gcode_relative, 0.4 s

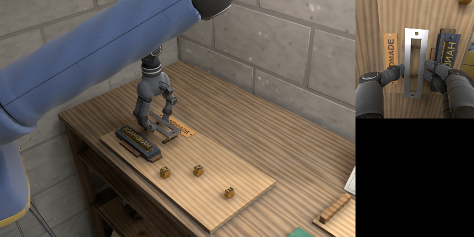R 603 28 75, 0 0 -100, -97 -24 0, 44, tips 0 -35 176, 15 31 178, -15 31 178. Camera 226 -997 829, 33 75 -57, 90 -44 -6

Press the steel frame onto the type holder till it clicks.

G91 G1 X-68.1 Y-17.6 Z2.5 A0.1 B0.0 C-0.1 S28.5
